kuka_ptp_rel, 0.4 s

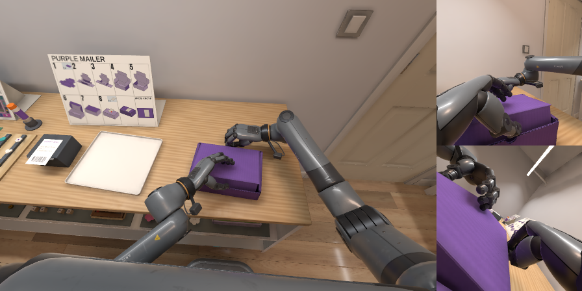R joints 27 21 -22 76 98 -66 -78, 564 -5 883, 4 57 -82, 6 82 57, 0, tips 16 47 121, 24 52 124, 6 50 124, -13 51 121. L joints -19 32 -43 125 -6 -15 57, 408 -2 935, 23 -72 -65, -91 9 -41, 58, tips 16 -11 124, 27 -86 124, 6 -86 125, -16 -86 121. Torso joints 733. Base. Camera 123 6 1478, 59 5 -81, 8 -100 0

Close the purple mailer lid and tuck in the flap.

R: PTP_REL {A1 -0.03, A2 0.01, A3 0.00, A4 0.05, A5 0.00, A6 0.01, A7 0.00}
L: PTP_REL {A1 4.10, A2 3.12, A3 -1.95, A4 2.52, A5 2.43, A6 -9.89, A7 5.47}
L: GRIP(60.7)
